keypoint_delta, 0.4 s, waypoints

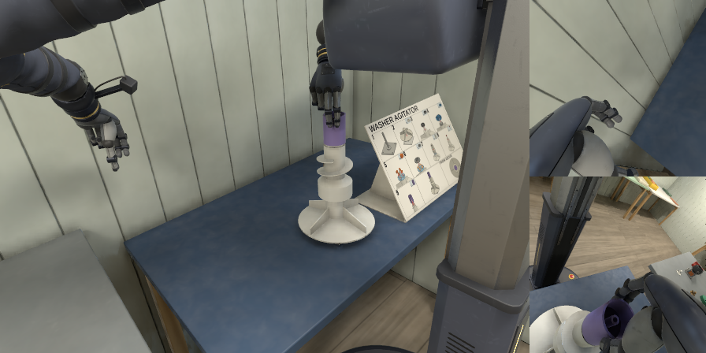R 150 260 821, 1 100 -1, -27 0 -96, 49, tips 16 14 124, 24 78 125, 7 78 125, -10 43 56, -22 42 51. L -367 265 706, 0 100 0, 18 0 -98, 68, tips 15 -5 124, 24 -88 125, 6 -88 125, -10 -40 66, -22 -39 60. Base. Camera 587, -5 44 90, 99 11 0

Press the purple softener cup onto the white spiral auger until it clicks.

R499509501496500486504500514t504539488i497479495m499480494r500499500l500500500 L500500500501500496499500505t500500500i500500500m500500500r500500499l500500500 B500500500
